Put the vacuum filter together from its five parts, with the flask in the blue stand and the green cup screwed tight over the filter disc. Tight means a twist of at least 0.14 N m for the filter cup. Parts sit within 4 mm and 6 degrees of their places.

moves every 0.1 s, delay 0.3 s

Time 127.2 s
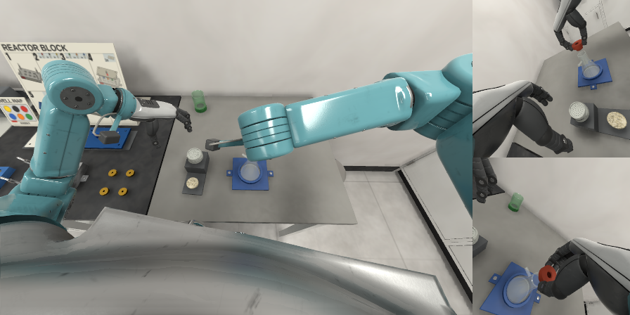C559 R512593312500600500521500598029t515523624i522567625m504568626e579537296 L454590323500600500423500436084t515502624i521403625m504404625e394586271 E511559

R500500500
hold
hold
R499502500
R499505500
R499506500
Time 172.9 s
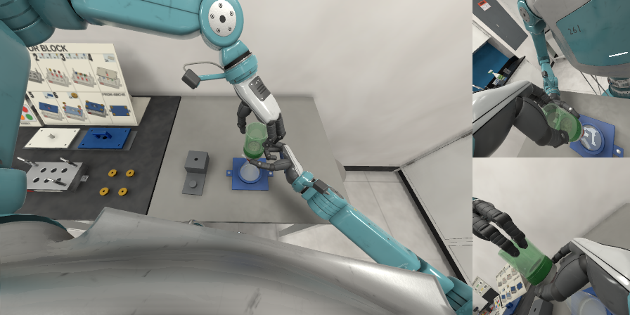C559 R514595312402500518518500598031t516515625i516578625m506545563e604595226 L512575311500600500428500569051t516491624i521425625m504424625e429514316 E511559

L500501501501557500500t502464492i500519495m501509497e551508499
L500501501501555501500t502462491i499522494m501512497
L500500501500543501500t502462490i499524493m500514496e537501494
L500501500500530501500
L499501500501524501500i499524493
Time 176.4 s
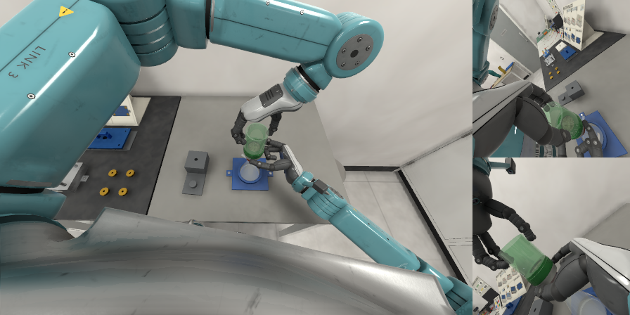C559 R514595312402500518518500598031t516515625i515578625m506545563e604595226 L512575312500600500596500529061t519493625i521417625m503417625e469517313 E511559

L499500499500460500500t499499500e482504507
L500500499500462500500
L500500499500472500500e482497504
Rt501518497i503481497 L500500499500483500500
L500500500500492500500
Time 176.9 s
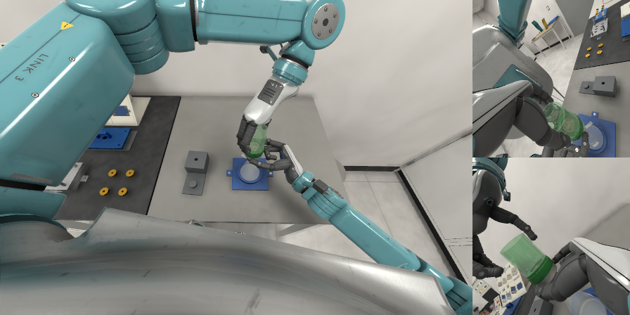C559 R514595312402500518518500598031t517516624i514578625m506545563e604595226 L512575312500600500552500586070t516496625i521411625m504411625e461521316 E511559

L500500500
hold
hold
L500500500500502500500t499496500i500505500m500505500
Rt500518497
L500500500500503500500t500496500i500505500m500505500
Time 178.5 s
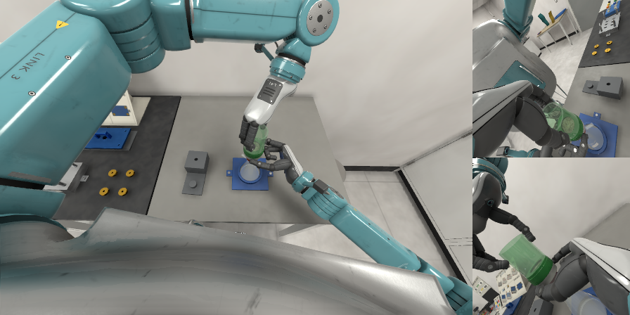C559 R514595312402500518518500598031t516516624i515578626m506545563e604595226 L512575311500600500562500578052t515493625i521425626m504426625e463521315 E511559

L500500501501521500500t501479498i500515497m500505498e506493496
Rt498518496i502480496 L500500501501521500500t502466494i499523494m500509496
L500500501500522500500t501464492i499526492m500510496e505491496
L501500501500522500500t500463491i499529491m500513496
L501500500500521500500e506492496
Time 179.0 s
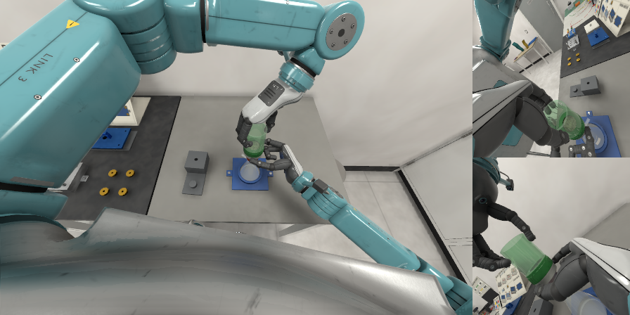C559 R514595312402500519519500598031t518516624i515579626m506545563e604595226 L512575312500600500588500548046t517490625i521426625m504431625e468519313 E511559

L501500500500516500500
R500500500500500500500t497518497i503480497 L500500500500496500500
Lt497463490
hold
hold
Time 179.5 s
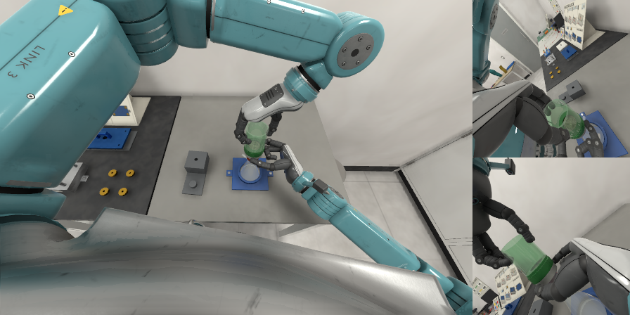C559 R514595313402500519519500598031t518516624i514578625m506545563e604595225 L512575312500600500598500518044t519489625i519426625m503433624e469516312 E511559

hold
Rt498513498i502486498 L500500500500497500500t498473495i501521495m501508497
R500500500500498500500t499504500i500496500 L500500500500495500500t499492499i501506499m500502499
Rt500499500i500501500 L500499500500494500500t501500500i500499500m500499500
R500500499501500500500t500499500i500501500 L500499501500494499500t501501500i499499500m500499500
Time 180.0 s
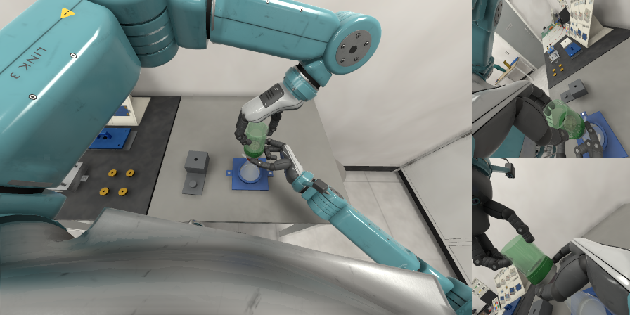C559 R515595313402500519519501598031t517516624i515579625m506545563e604595225 L512575312500600500596500527044t516489624i519426625m503432625e469517312 E511559

Rt500498500i500501500 L500497500500494499500t501501500i499498500m500498500
R500500500500499500500t500497500i500502500 L500494499500495500500t500501500i499498500m500498500
R501500500500500500500t500493500i500505500m500499502 L500485500500497500500t500504500i500494500m500492500e499485496
R505501499t499489500i500511500m500499506 L499474501500499500500t499507500i501489500m500484500e500473492
R516500496500501500500t499486500i501514500m500500507 L490465506t499510500i502485500m501480500e492466491
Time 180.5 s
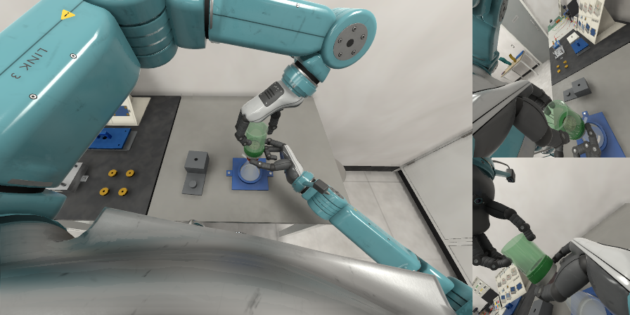C559 R514595312402500518518500598035t516513624i515581625m506545563e604595226 L512574312500600500593500537050t516492624i519424625m503430625e468517313 E511559

R528499495t499487500i500513500m500500506 L478462512t499509500i502487500m501483500e482462491
R535499494i500507500m500500506 L466472520t500504500m501490500e471469496
R538500493t500496500i500502500 L458485525e464481501
R539501493 L457492525t500499500i500499500e465488502
R538500493 L462493522e470492501
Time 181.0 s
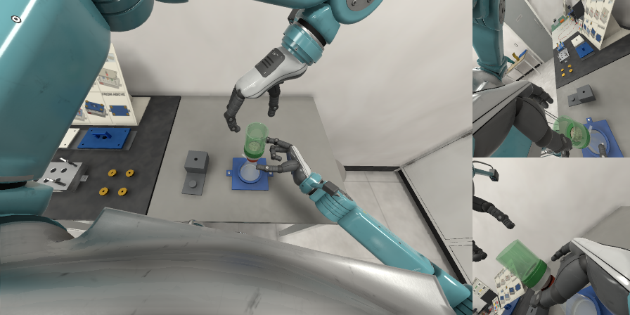C559 R523595311402501519519500598060t515496625i515599626m506544570e610590220 L506558315500600500592500539081t515503624i521406626m504407625e461500309 E511559

R533500493 L470495517501500501500e477494500
R526500494 L477498512e483497500
R515500496 L488499507
L496500503
hold
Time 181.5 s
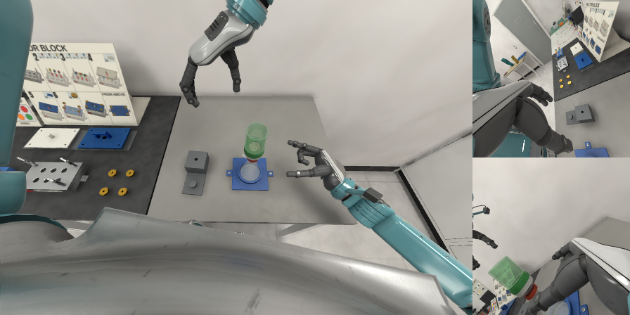C559 R542595307402501519519500598063t515494625i515600626m506544574e618581212 L486555327500600500592500539083t515502624i521404626m504405625e445496309 E511559

hold
hold
hold
hold
hold
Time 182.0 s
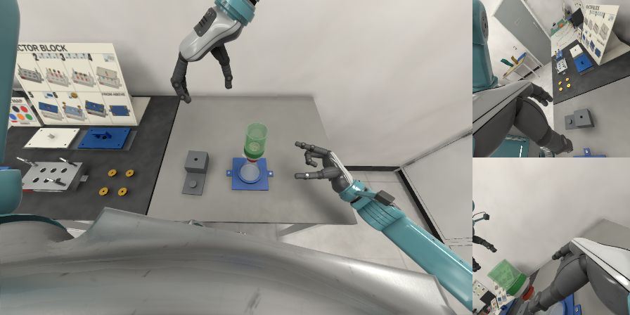C559 R545595306402500519519500598063t515494625i515600626m506544574e618581211 L484554328500600500592500539083t515502624i521404626m504405625e445496309 E511559

hold
hold
hold
hold
hold
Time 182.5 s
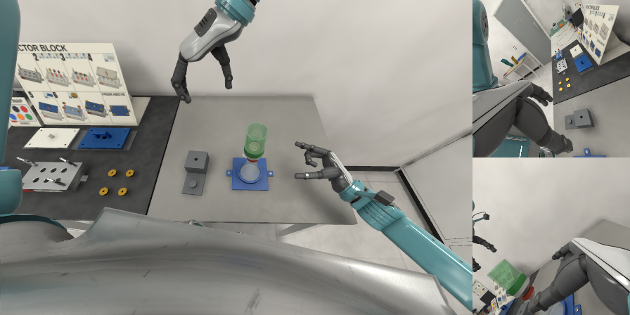C559 R545595306402500519519500598063t515494625i515600626m506544574e618581211 L484554328500600500592500539083t515502624i521404626m504405625e445496309 E511559

done
